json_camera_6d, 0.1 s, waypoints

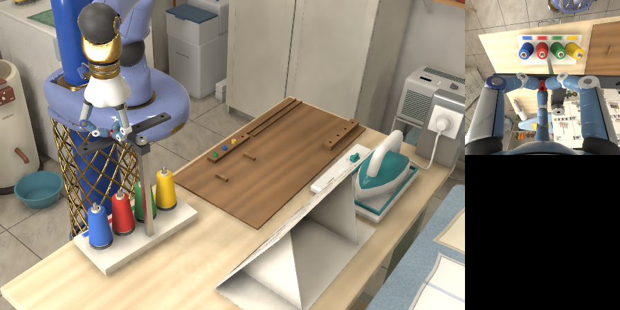R -256 -42 1080, -4 80 59, 97 -12 23, 11, tips 0 -13 132, 12 7 132, -11 6 132. Base. Camera 916, 4 -80 -59
{"arm": {"position": [-0.256, -0.042, 1.080], "rotation": [-0.254, -0.582, 0.773, 0.967, -0.121, 0.226], "gripper": 0.011, "thumb": [0.000, -0.013, 0.132], "index": [0.012, 0.007, 0.132], "middle": [-0.011, 0.006, 0.132]}, "base": [0.000, 0.000, 0.000]}

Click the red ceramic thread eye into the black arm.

{"arm": {"position": [-0.256, -0.037, 1.084], "rotation": [-0.249, -0.583, 0.774, 0.968, -0.118, 0.223], "gripper": 0.000, "thumb": [0.000, -0.009, 0.130], "index": [0.006, 0.003, 0.128], "middle": [-0.004, 0.004, 0.128]}, "base": [0.000, -0.001, 0.000]}
